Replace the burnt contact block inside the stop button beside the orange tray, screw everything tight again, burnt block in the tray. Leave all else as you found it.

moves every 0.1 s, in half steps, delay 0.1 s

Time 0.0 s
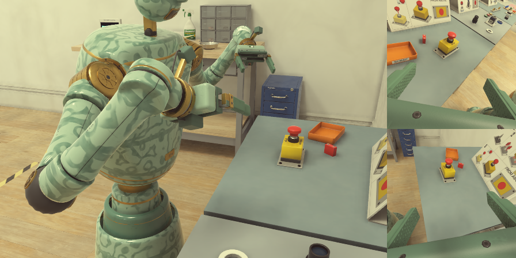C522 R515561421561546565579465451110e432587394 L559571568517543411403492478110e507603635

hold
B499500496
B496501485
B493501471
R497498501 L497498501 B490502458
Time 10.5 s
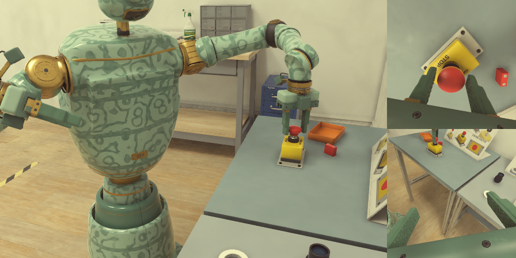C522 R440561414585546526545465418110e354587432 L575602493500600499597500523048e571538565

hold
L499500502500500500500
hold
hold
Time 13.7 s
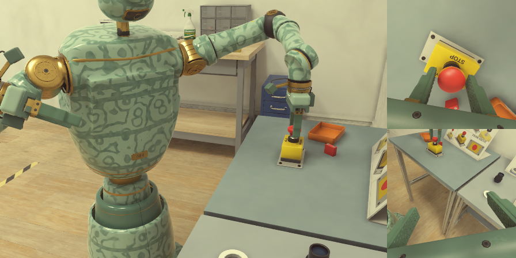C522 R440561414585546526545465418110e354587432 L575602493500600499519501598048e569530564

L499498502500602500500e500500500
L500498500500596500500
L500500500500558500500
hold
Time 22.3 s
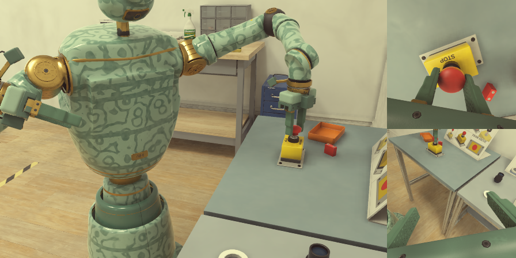C522 R440561414585546526545465418110e354587432 L574601493500600499580501560038e568528564

L499500502500418500500
L499500502500402500500
L499500502500398500500
L499500502500398500500
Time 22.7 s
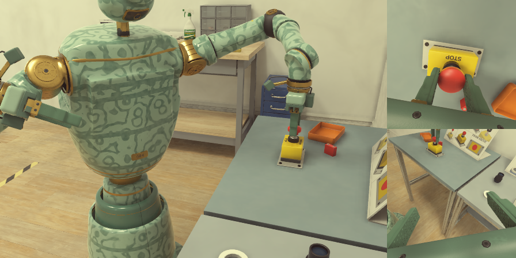C522 R440561414585546526545465418110e354587432 L574601493500600499532501595038e569529564

L499500502500398500500e504510502
L500500500500396500500
L500500500499398502500
L500500500500398500500
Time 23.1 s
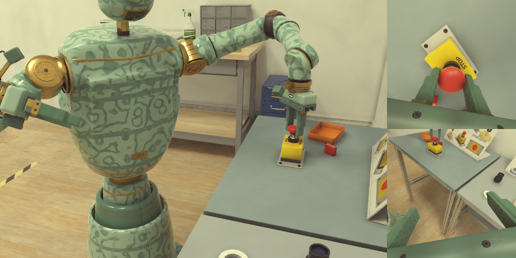C522 R440561414585546526545465418110e354587432 L574601493500600499455501589038e569530564

L500500500500398500500e502506501
L500500500500398500500
L500500500500398500500
L500500500500398500500e503508504
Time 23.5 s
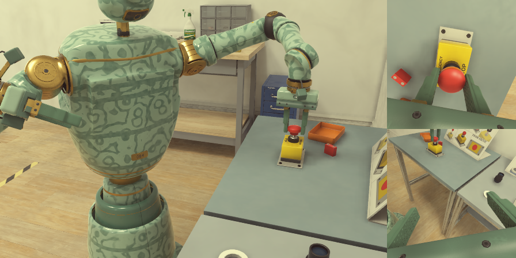C522 R440561414585546526545465418110e354587432 L574601493500600499405501531038e569531564

L500500500500398500500
L500500500499398502500
L500500500500398500500
L500500500500398500500e503508504
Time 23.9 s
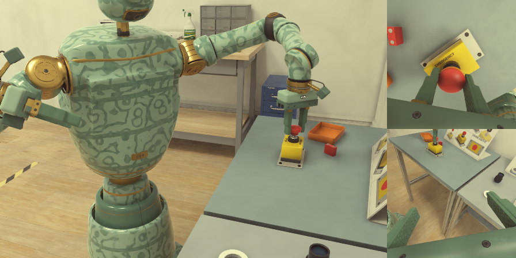C522 R440561414585546526545465418110e354587432 L574601493500600499411500455038e570532564

L500500500499398502500
L500500500500398500500
L500500500500398500500
L500500500500398500500e504512502
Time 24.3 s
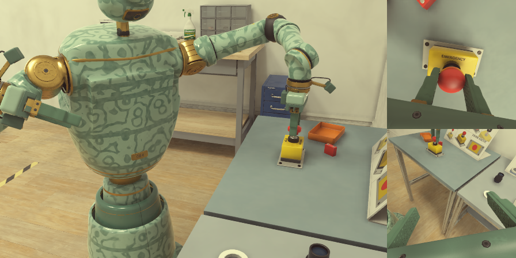C522 R440561414585546526545465418110e354587432 L574601493500600500469500405038e570533565

L500500500500398500500
L500500500500398500500
L500500500500398500500
L500500500500398500500e503510504
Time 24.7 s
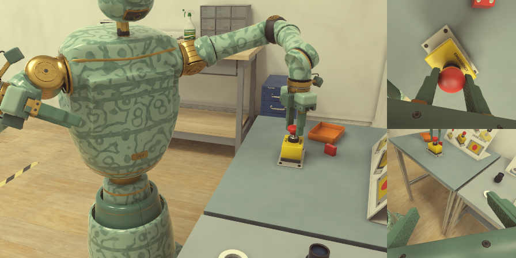C522 R440561414585546526545465418110e354587432 L574601493500600499545500411038e570535565

L500500500500396500500
L500500500500398500500
L500500500500400500500
L500500500500398500500e503510504
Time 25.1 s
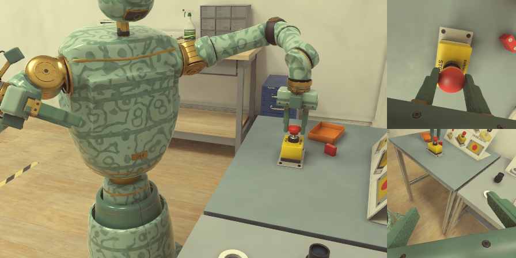C522 R440561414585546526545465418110e354587432 L574601493500600499595500468038e571536565

L500500500500404500511
L500500500500440500500
hold
L499498502
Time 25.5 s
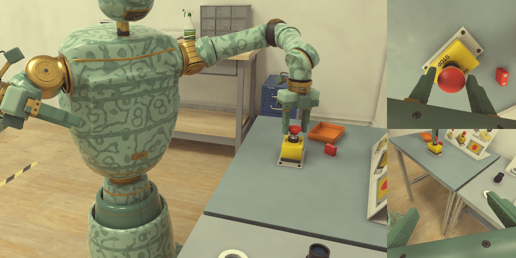C522 R440561414585546526545465418110e354587432 L574601493500600499597500524049e571537565

hold
hold
hold
L500500500500544500500
L500500500500586500500
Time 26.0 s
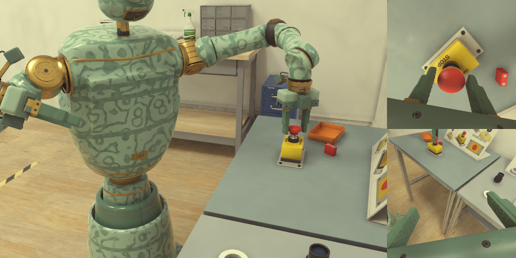C522 R440561414585546526545465418110e354587432 L574601493500600499597500523049e571537565

L499498502500600500500e500500500
L499498502498602499500
L499500502500602500500
L500498500500602500500
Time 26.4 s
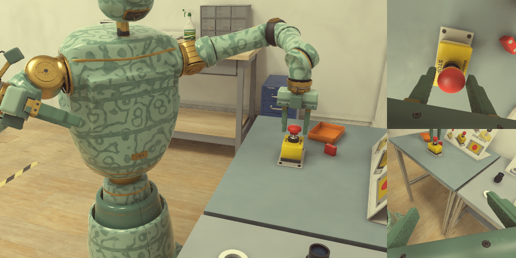C522 R440561414585546526545465418110e354587432 L574601493500600499588500453049e571536566

L500498500500602500500
L499498502500602500500e500500500
L499500502498602499500
L500500500500602500500
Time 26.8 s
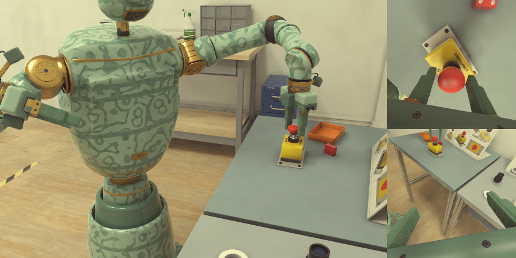C522 R440561414585546526545465418110e354587432 L574601493500600499530499404049e571535565

L500498500500602500500
L500498500500602500500
L499500502500602500500e500500500
L499500502498602499500
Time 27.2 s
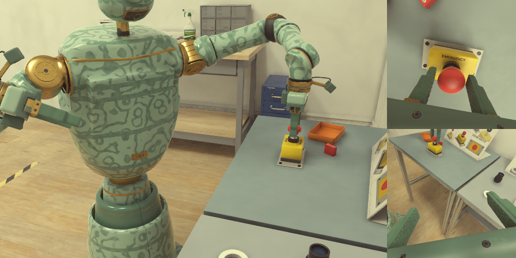C522 R440561414585546526545465418110e354587432 L574601493500600499453499411049e570533565

L499500502498602499500
L500498500500602500500
L500498500500602500500e499496497
L500498500500604500500
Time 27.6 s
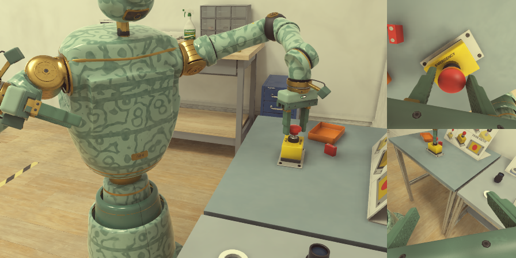C522 R440561414585546526545465418110e354587432 L574601493500600499405500470049e570532564

L499500502500602500500
L499500502500600500500e499498502
L500498500500602500500
L500498500500604500500
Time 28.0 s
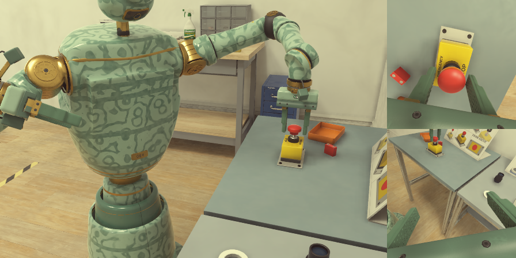C522 R440561414585546526545465418110e354587432 L574601493500600499411501546049e569531564

L499498502500602500500e500500500
L497500501500602500500
L500500500500602500500
L500498500500602500500
